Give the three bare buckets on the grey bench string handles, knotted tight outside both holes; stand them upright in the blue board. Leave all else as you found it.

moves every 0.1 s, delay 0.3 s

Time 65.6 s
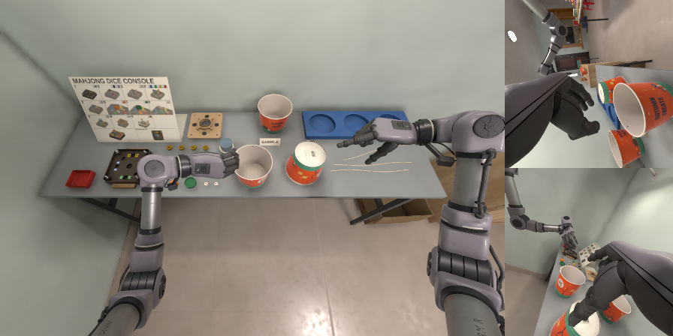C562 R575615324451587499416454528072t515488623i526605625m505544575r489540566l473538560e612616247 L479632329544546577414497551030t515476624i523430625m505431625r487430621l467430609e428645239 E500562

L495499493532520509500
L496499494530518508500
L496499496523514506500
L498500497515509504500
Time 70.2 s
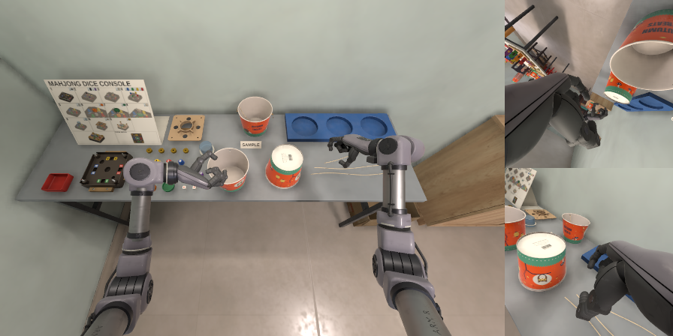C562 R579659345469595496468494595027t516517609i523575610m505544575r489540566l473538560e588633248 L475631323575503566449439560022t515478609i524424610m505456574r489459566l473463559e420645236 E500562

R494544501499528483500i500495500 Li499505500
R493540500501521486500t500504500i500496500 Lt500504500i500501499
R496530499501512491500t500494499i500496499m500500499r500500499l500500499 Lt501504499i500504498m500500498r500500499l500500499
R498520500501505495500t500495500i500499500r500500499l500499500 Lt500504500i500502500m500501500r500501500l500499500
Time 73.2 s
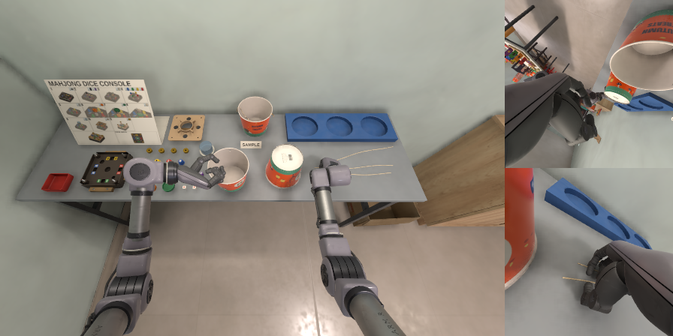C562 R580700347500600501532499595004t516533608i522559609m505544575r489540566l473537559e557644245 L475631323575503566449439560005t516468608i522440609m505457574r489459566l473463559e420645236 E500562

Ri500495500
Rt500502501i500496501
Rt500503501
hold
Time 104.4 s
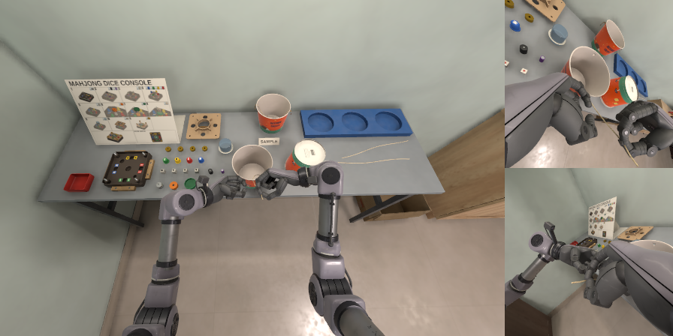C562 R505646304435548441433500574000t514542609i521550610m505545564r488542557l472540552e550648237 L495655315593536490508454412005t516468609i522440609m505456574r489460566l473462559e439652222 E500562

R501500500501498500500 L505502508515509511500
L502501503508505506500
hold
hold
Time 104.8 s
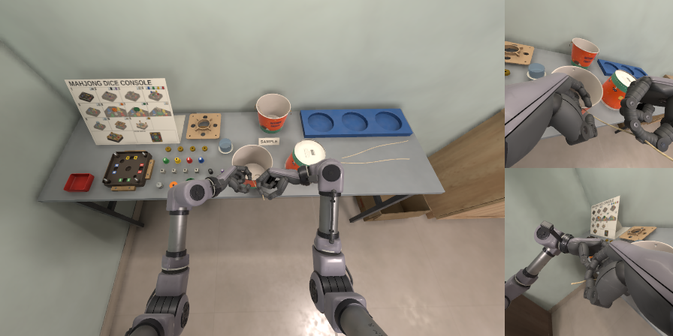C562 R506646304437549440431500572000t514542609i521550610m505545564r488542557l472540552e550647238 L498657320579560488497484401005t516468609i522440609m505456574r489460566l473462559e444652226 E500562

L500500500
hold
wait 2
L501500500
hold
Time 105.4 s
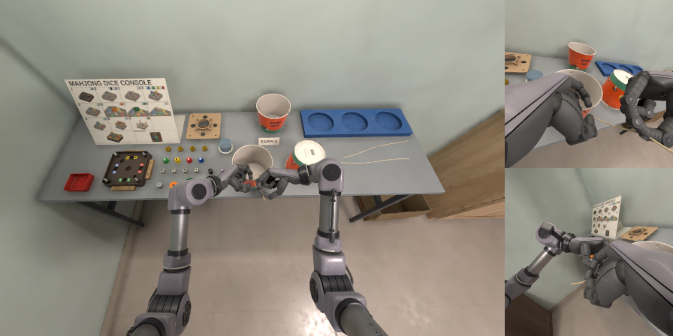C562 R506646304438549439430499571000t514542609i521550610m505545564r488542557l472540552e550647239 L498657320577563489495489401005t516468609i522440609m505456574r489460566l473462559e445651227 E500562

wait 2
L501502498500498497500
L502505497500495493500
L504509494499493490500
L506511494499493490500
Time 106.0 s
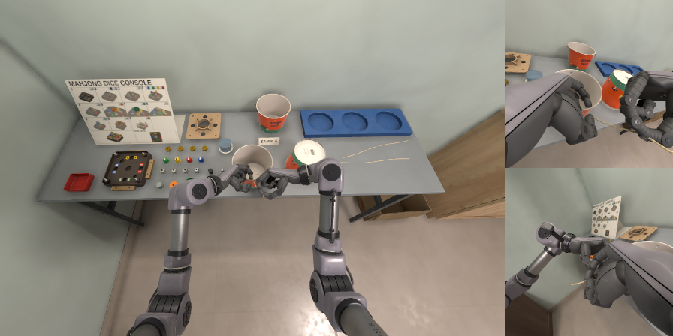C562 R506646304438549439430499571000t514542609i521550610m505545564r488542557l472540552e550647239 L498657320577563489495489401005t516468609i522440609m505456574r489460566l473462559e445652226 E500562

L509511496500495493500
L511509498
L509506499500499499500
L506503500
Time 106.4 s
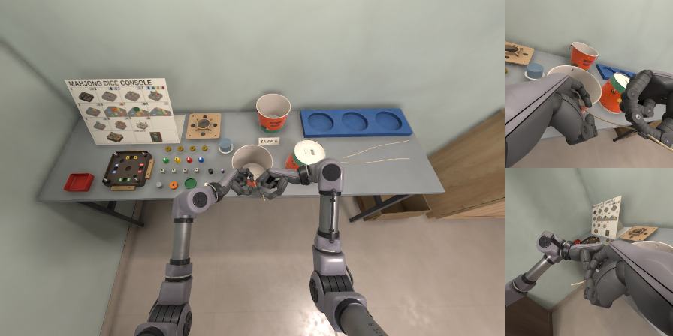C562 R506646304438549439430499571000t514542609i521550610m505545564r488542557l472540552e550647239 L501660318585552496502488401005t516468609i522440609m505456574r489460566l473462559e448653218 E500562

L503502500
hold
L500500500
hold
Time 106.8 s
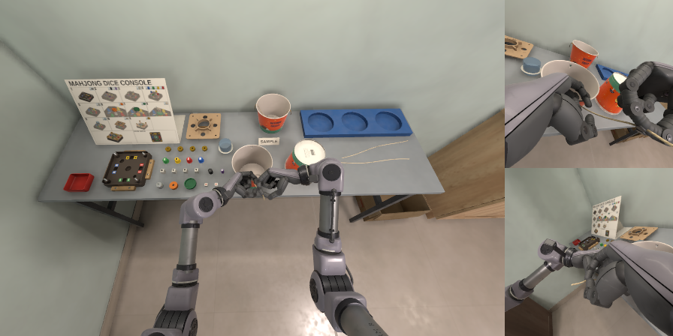C562 R506646304438549439430499571000t514542609i521550610m505545564r488542557l472540552e550647239 L504663318586551497504488401005t516468609i522440609m505456574r489460566l473462559e450653217 E500562

Lt500499500i500501500
Lt500495500i500505500
hold
Li500505500
Lt500497500i500505500
Lt500497500i500505500
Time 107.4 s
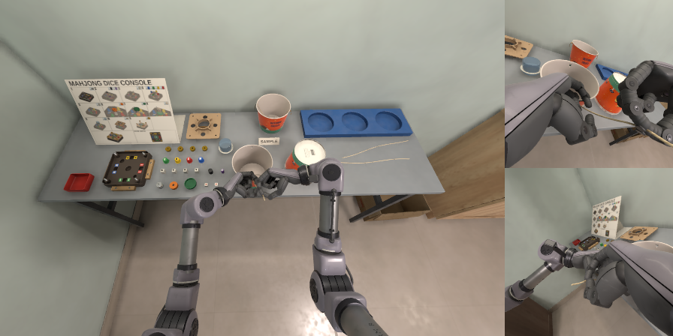C562 R506646304438549439430499571000t514542609i521550610m505545564r488542557l472540552e550647239 L504663318586551497504488401003t516467609i522441609m505456574r489460566l473462559e451653217 E500562

Lt500497500i500505500
Lt500496500i500505499
Lt500495499i500505498
Lt500495499
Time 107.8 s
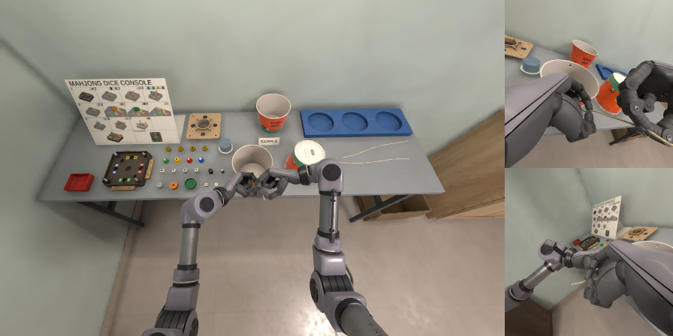C562 R506646304438549439430499571000t514542609i521550610m505545564r488542557l472540552e550647239 L504663318586551497504488401000t516462609i521448610m505456574r489460566l473462559e450653217 E500562

Lt500495499
Lt500499499i500501499
Lt501497498i500504498m500500498r500500499l500500499
Lt501496497i500504497m500500497r500500497l500500497
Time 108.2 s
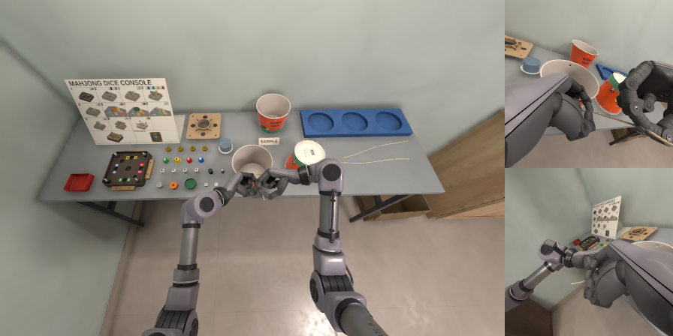C562 R506646304438549439430499571000t514542609i521550610m505545564r488542557l472540552e550647239 L504663318586551497504488401000t515459609i521451610m505456574r489460566l473462559e450653217 E500562

Lm500500497
Lm500500497r500500497
Lm500500497r500500497l500500498
Lm500500497l500500498
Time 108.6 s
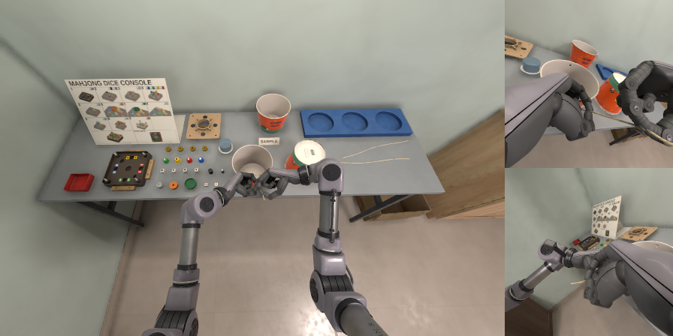C562 R506646304438549439430499571000t514542609i521550610m505545564r488542557l472540552e550647239 L504663318586551497504488401000t515459609i521451609m505456573r489460565l473462558e451653217 E500562

Lm500500497r500499498
Lm500500497r500499498l500499498
hold
R500500501499500500500 L500500500499500500500
R501500503496501500500 L499500500495497499500
R502501506492503500500 L498499501490493497500
R503501510485505501500 L496499500482488494500
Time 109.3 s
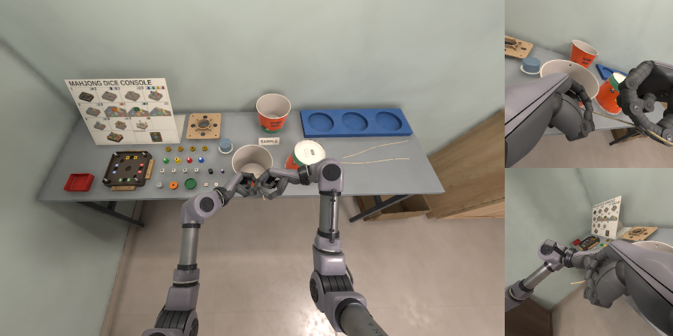C562 R506646304438549439430499571000t514542609i521550610m505545564r488542557l472540552e550647239 L504663318586551497504488401000t515459608i521451609m505456566r488459559l473461554e451653217 E500562

R503502513479506502500 L495499500474482491500
R503501515477508503500 L494499501470478488500
R503502515477509503500 L495499501469477485500
R503502514477509503500 L495501501469475483500
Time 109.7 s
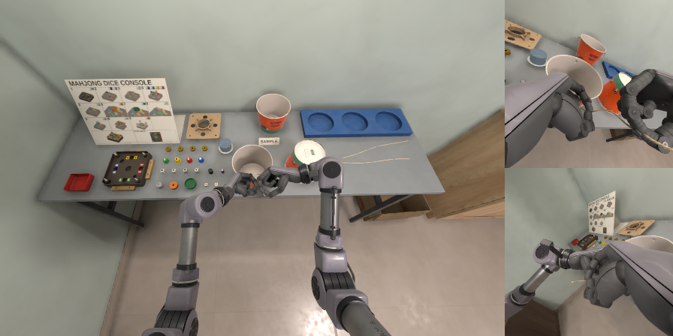C562 R507646306435541436433508574000t514542609i521550610m505545564r488542557l472540552e552646241 L503662318589546498512473405000t515459608i521451609m505456566r488459559l473461553e450653217 E500562

R501502513478509503500 L496501502471474481500
R501502512479509501500 L497501502472475480500
R501502513478509500500 L498500502471476478500
R501502514477509497500 L499500503471478477500
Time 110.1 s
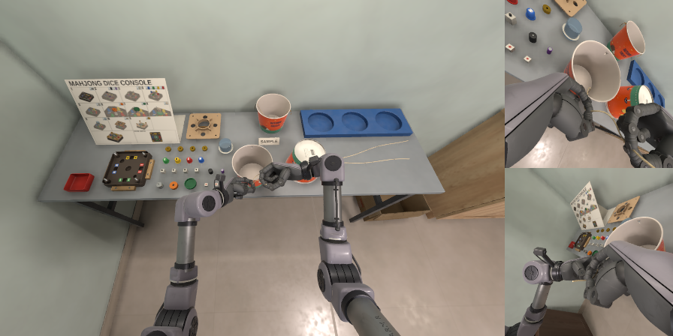C562 R508646313425512435441533574000t514542609i521550610m505545564r488542557l472540552e556644245 L501662319595527516531427439000t515459608i521451609m505456566r488459559l473461553e450653218 E500562

R501502514476508495500 L500500503471480477500
R502502512476507494500 L501499503470481477500
R503503510477506494500 L502499503468482478500
R504504506480505495500 L503498504466483480500
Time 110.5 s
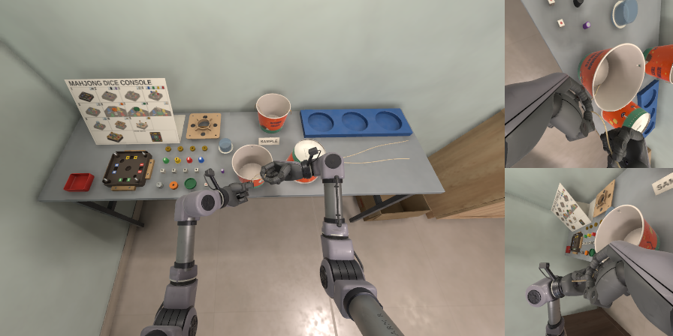C562 R508646319418495443450555567000t514542609i521550610m505545564r488542557l472540552e557643247 L500661321592510538519404479000t515459608i521451609m505456566r488459559l473461553e450653219 E500562

R505506502484505495500 L503498503464485481500
R505507499486506496500 L503498503463486482500
R504508496487506497500 L503498503464487484500
R501512493488506497500 L503498502467488486500
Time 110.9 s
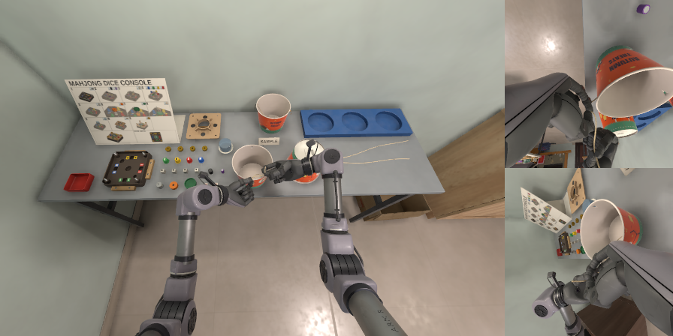C562 R509647323412484456462579547000t514542609i521550610m505545564r488542557l472540552e557642249 L501660323579506561483407532000t515459608i521451609m505456566r488459559l473461553e449651226 E500562

R498515490489507497500 L503499502469489488500
R494520485489508498500 L502499502470489489500
R492522484488508500500 L501499501472490491500
R491523484484508506500 L502500501470488491500
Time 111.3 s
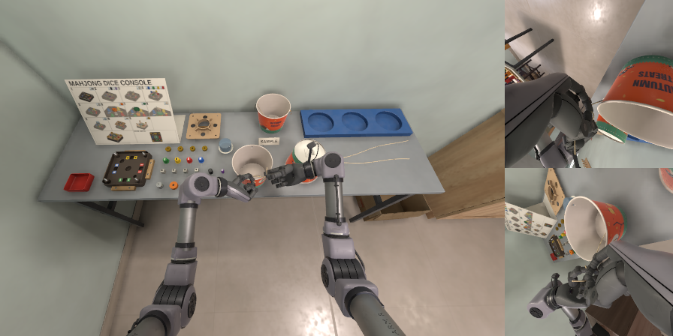C562 R510651322407481467470589534000t514542609i521550610m505545564r488542557l472540552e557645244 L502660325570523567455440567000t515459608i521451609m505456566r488459559l473461553e448649234 E500562

R490522486479509513500 L504500503467486492500
R489519488473509520500 L506499503465484492500
R487516489470508524500 L506499504464481492500
R487510493471506525500 L507500503467479491500
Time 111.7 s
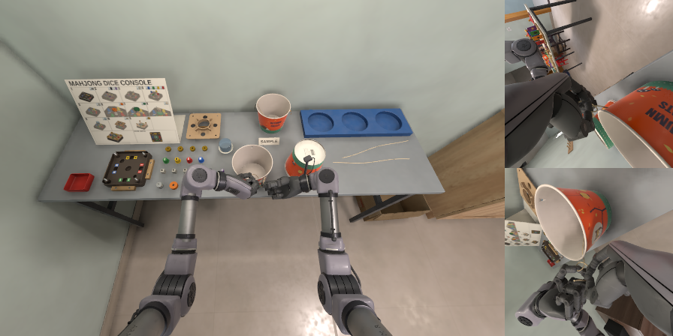C562 R506660316406471484468593519000t514542609i521550610m505545564r488542557l472540552e555649234 L502661325563543564437480575000t515459608i521451609m505456566r488459559l473461553e448647239 E500562

R489505495474504524500 L507500503471479492500
R493501498482502518500 L505500502479483494500
R495501499488501512500 L503500502486488496500
R497500500495501506500 L501501500494494498500
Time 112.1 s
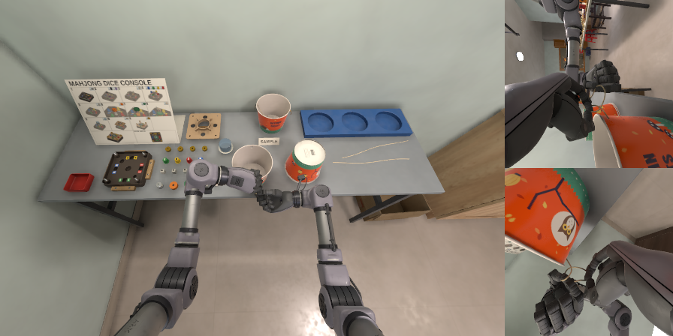C562 R502664313421440512438578486000t514542609i521550610m505545564r488542557l472540552e555650229 L505661326554566553419523554000t515459608i521451609m505456566r488459559l473461553e450646241 E500562

hold
hold
hold
R499499500501497498500
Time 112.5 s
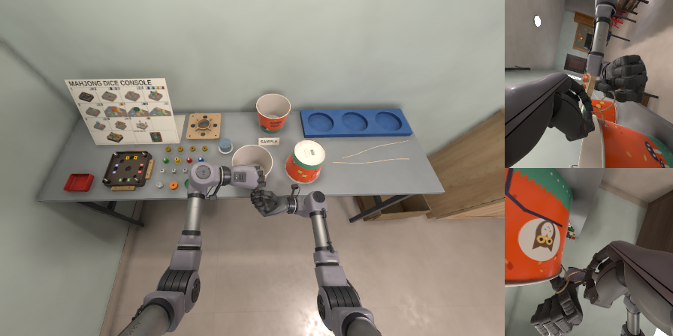C562 R500664313432431524427564477000t514542609i521550610m505545564r488542557l472540552e555650229 L506662327549573548414535537000t515459608i521451609m505456566r488459559l473461553e451647240 E500562

R499499500503494497500
R498498502505489496500
R498497504506487495500
R499497506505489495500 L500499501
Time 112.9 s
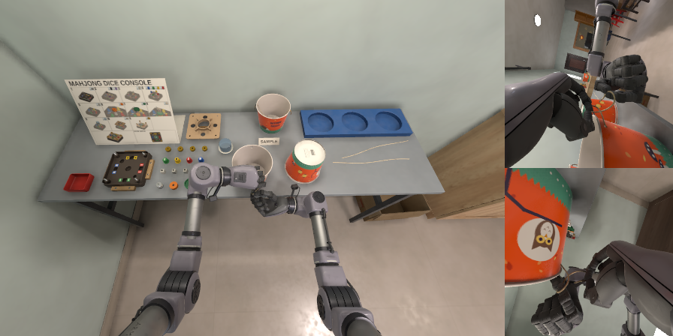C562 R500664313431431522428565476000t514542609i521550610m505545564r488542557l472540552e554650230 L506662326549572548414535536000t515459608i521451609m505456566r488459559l473461553e451647239 E500562

R501499508505493496500
R503501508506497499500
R504501509507499502500
R503502509510500507500
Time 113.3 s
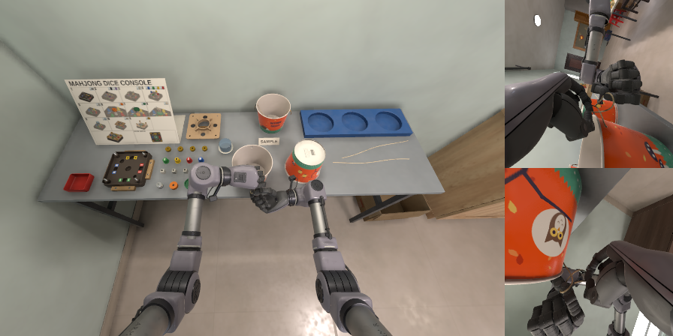C562 R499663314424435506436571471000t514542609i521550610m505545564r488542557l472540552e554647240 L506662327549572548414535536000t515459608i521451609m505456566r488459559l473461553e451647239 E500562

R502503509513500511500
R501502507511501510500
R500500504507500506500
R500501500503500503500
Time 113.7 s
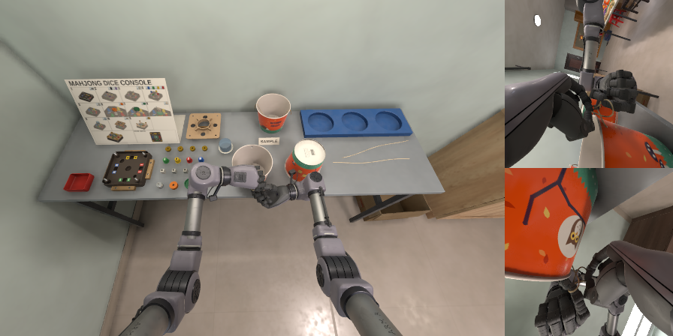C562 R501664317428431495433571479000t514542609i521550610m505545564r488542557l472540552e555639253 L506662326549572548414535536000t515459608i521451609m505456566r488459559l473461553e451647239 E500562

R500500500501500501500
R500501500
hold
hold
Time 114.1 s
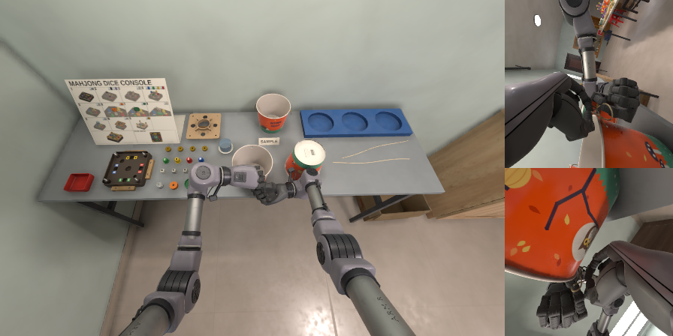C562 R501664319434425488427567485000t514542609i521550610m505545564r488542557l472540552e554634260 L506662327549572548414535536000t515459608i521451609m505456566r488459559l473461553e451647239 E500562

R500500502499503495500 L498500500500506500500
R501499503497507491500 L496501499501513500500
R502499501496509489500 L494500499501516500500
R502498502496509489500 L494500499501515501500
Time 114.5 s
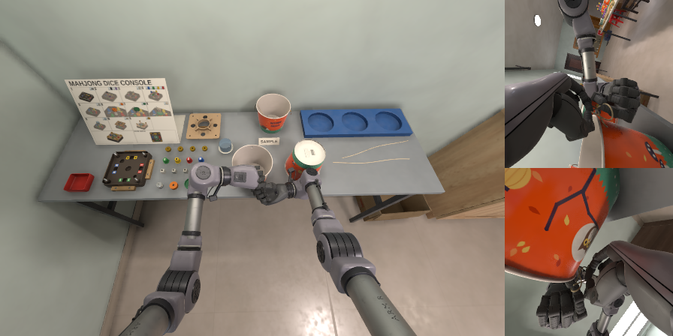C562 R501664319434426488427567485000t514542609i521550610m505545564r488542557l472540552e554633261 L506662327549572548414535537000t515459608i521451609m505456566r488459559l473461553e451647239 E500562

R502498502497507493500 L496499500501510501500t501497499i500503499
Lm500500501r500500501l500500501
hold
hold
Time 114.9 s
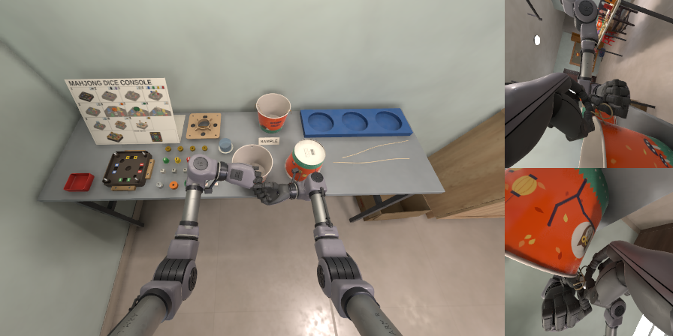C562 R501664320422437501437577490000t514542609i521550610m505545564r488542557l472540552e555645243 L504662326558572537424533555000t515459608i521451609m505456566r488459559l473461553e448643248 E500562

L500500501m500500501
Lt501499499i500500499m500500502r500500501l500500501
Lt501504499i501494500m500500505r500501504l500501503
Lt501507500i501489500m500500506r500501505l500501505
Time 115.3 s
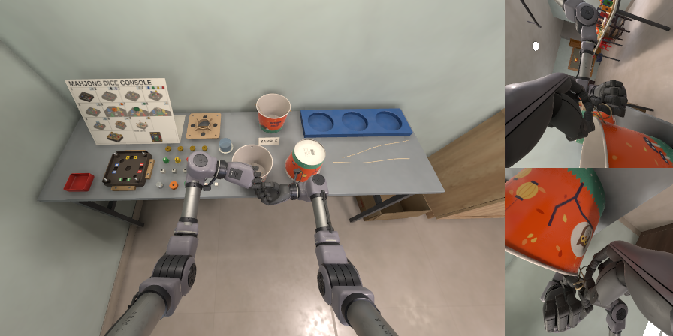C562 R502664320422438502438578490000t514542609i521550610m505545564r488542557l472540552e555645243 L504662326559572537424533556000t515459609i521451609m505456567r488459560l473461554e448642249 E500562

Lt501508500i501490501m500500505r500501505
Li500493500
Lt500502500i500496501
hold
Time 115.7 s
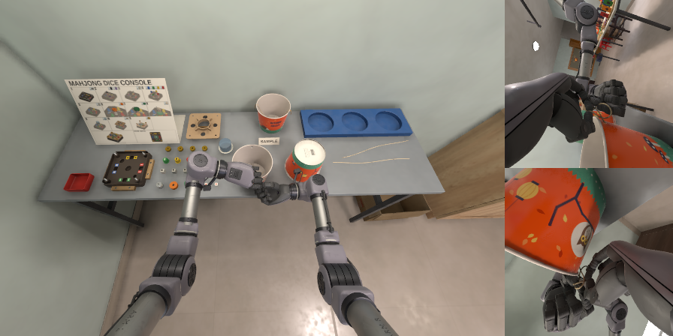C562 R502664320422437502438577490000t514542609i521550610m505545564r488542557l472540552e555645243 L504662326559572537424533556000t515463608i522446609m505457572r489460563l473462557e448642249 E500562

hold
Li500499500
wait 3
L499498499
R500500500500500499500 L497496498i500501500
R500499501500500496500 L494494497500499501500
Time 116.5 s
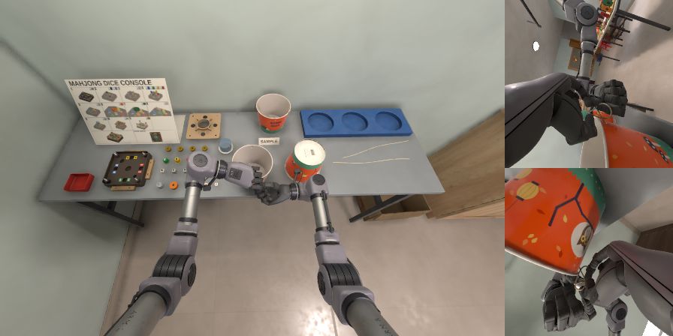C562 R502664320422437502437577490000t514542609i521550610m505545564r488542557l472540552e555645243 L504662326559572537424533556005t516467609i522439609m505457574r489460566l473462559e448642249 E500562

R500499501499499491500 L491492497501499502500
R500498502498498482500 L488492498502497504500
R500496504498498474500 L487494500503496506500
R501494505498498471500 L489495501502493507500
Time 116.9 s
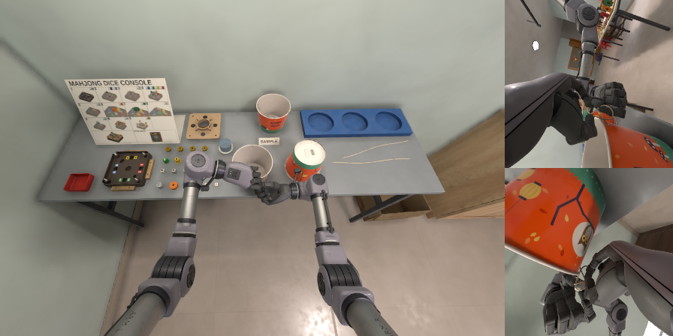C562 R502664321418443502443581490000t514542609i521550610m505545564r488542557l472540552e555646242 L501659325558573537423532556004t516467609i522439609m505457574r489460566l473462559e446643248 E500562

R501494505497498472500 L491495502500491507500t500499500i500501500
R500496504498499479500 L497496503494485506500t500498499i500502499m500500499r500500499
R499497502499499488500 L504496504488478504500t500499500i500501500m500500501r500499500
R500499500499499495500 L510496504483474501500t500498499i500501499m500500499r500500499
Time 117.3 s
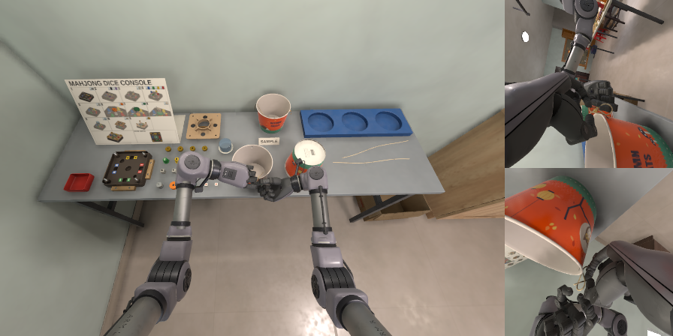C562 R501664322404473501473595486000t514542609i521550610m505545564r488542557l472540552e551646241 L497657325548576544417524550004t516467609i522440609m505457574r489460566l473462559e444644246 E500562

L512495504481471500500t500500501i500500501m500500501r500500501
L512496505480471500500t500501500
R499500500 L512496506480470499500
L511496506481471499500
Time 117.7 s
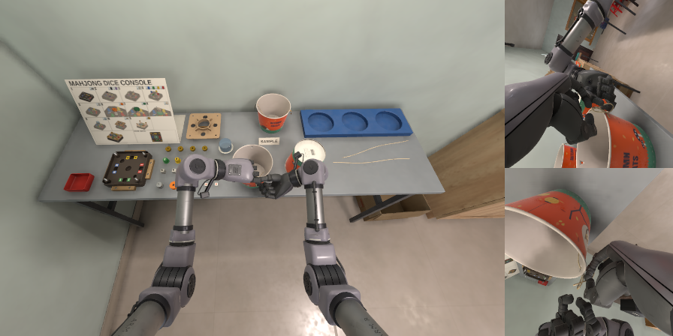C562 R502663323401489500490598483000t514542609i521550610m505545564r488542557l472540552e546645243 L498656327530586540405526516002t516466608i522441609m505457574r489460566l473462559e447646242 E500562

L510496505482474500500
L507497504486480500500t500499500
L505498503491487500500
L502499501496494500500
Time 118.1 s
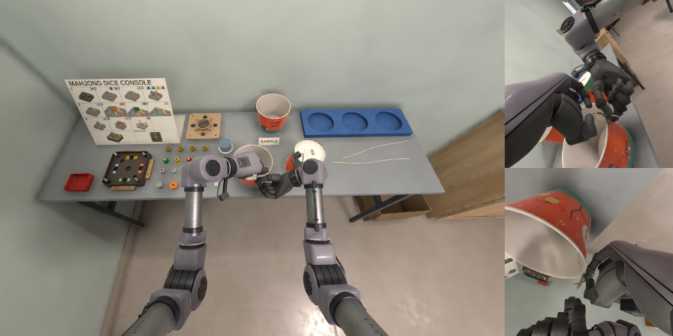C562 R501663323401489500489598483000t514542609i521550610m505545564r488542557l472540552e546645243 L503655328515596521410523463003t516467608i522441610m505457575r489460567l473462559e457645241 E500562

hold
hold
hold
L500503499502501497500t500502500i500498500
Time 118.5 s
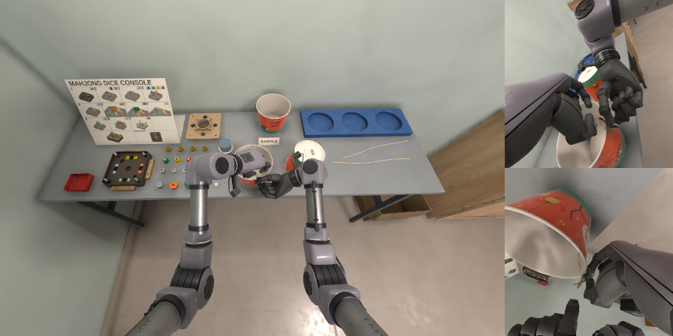C562 R501663323401489500489598483000t514542609i521550610m505545564r488542557l472540552e546645243 L504654329513598515415519450002t516466608i522441610m505457575r489460567l473462559e460644242 E500562

L499506499504502493500
L497510499507504489500
L497513500509505486500
L499514501507503489500
L501513502504501494500
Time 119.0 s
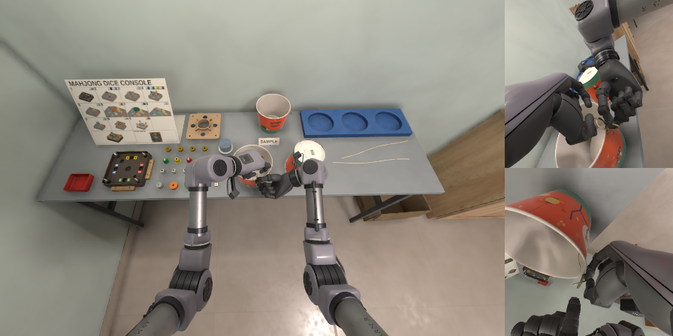C562 R501663323401489500489598483000t514542609i521550610m505545564r488542557l472540552e546645243 L504655329518597517416524452004t516467608i522440610m505457575r489460567l473462559e458645240 E500562

L503509502
L502506502501500499500
L501503501
hold
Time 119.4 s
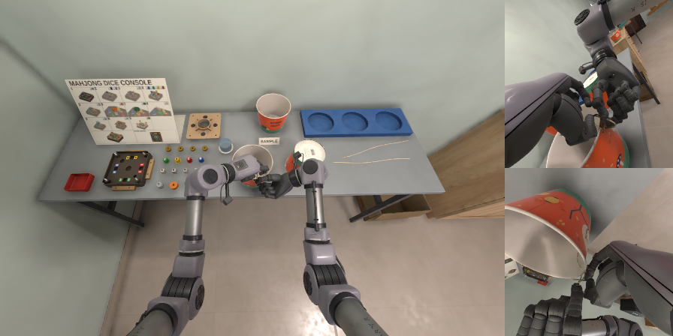C562 R501663323401489500489598483000t514542609i521550610m505545564r488542557l472540552e546645243 L504661330533591525418541459005t516468608i522439610m505457575r489460567l473462559e453648236 E500562

hold
hold
Lt500497500i500503500
Lt500494500i500505500
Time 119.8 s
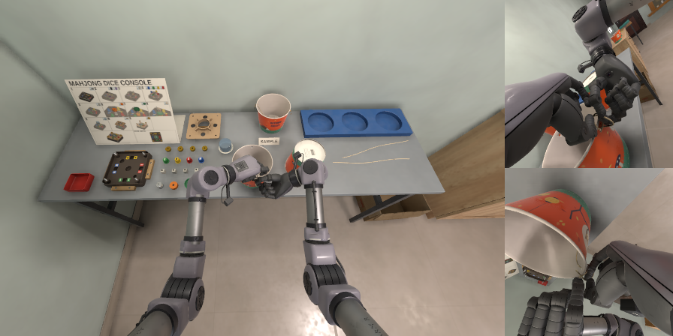C562 R501663323401489500489598483000t514542609i521550610m505545564r488542557l472540552e546645243 L505662330534590526419542460005t516468608i522439610m505457575r489460567l473462559e454648236 E500562

Li500505500
Li500506500
Lt500498500i500506500
Lt500498500i500506499
Lt500497500i500505499
Lt500496500i500505498
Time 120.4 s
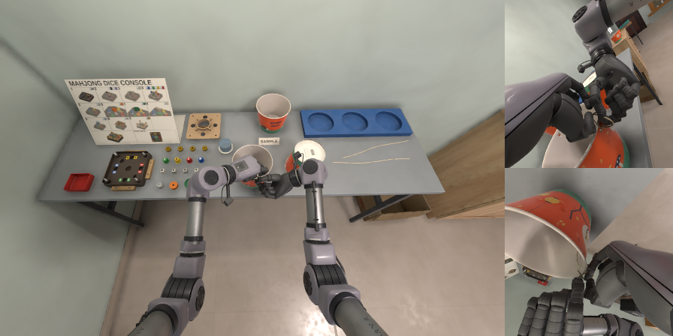C562 R501663323401489500489598483000t514542609i521550610m505545564r488542557l472540552e546645243 L505662330534590526419542460000t516462608i522446610m505457575r489460567l473462559e454648235 E500562

Lt500496500
Lt500495499
Lt501494499
Lt501494499
Lt501494499
Lt501497498i500503498m500500499r500500499
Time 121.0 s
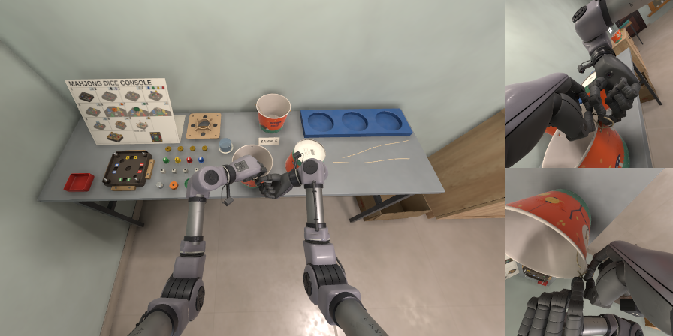C562 R501663323401489500489598483000t514542609i521550610m505545564r488542557l472540552e546645243 L505662330534590526419542460000t515459609i521450610m505457575r489460567l473462559e454648235 E500562

Lt501494496i499506496m500500497r500500497l500500498
hold
Lm500500497r500500497l500500497
Lt502493496i499507495m500500497r500500497
Lt502492496i499508495m500500497r500500497l500500498
Lm500500497r500500497l500500498
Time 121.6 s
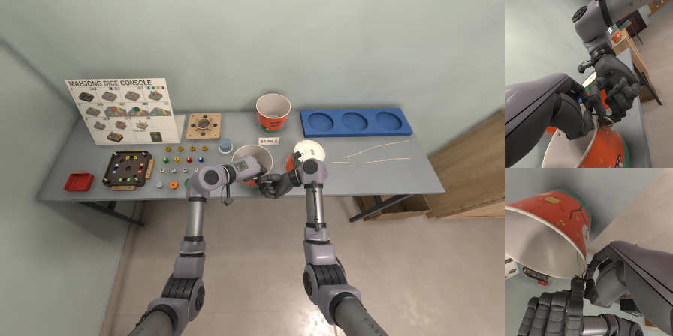C562 R501663323401489500489598483000t514542609i521550610m505545564r488542557l472540552e546645243 L505662330534590526419542460000t514458609i521450610m505456572r489460564l473462557e454648235 E500562

Lm500500497r500500497l500500498
Lm500500497l500500498
Lm500500497r500499497l500499498
Lm500500497l500499498
Lm500500497l500499498
Lm500499498r500499499
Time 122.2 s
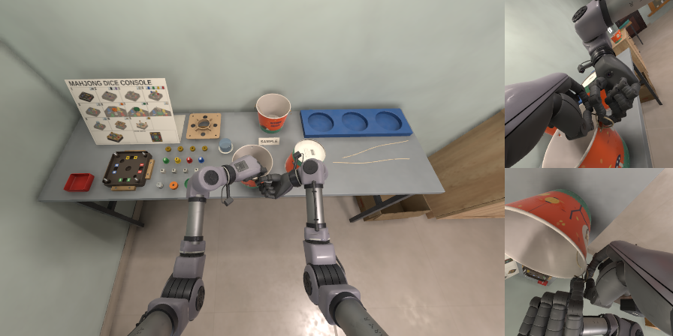C562 R501663323401489500489598483000t514542609i521550610m505545564r488542557l472540552e546645243 L505662330534590526419542460000t514457609i521450610m505456566r488459558l473462553e454648235 E500562

Lr500499499l500499499
Lm500499499r500499499
Lr500499499l500499499
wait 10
L500499499
L499497499500501500500
L499495499498502502500
L498495500497503504500
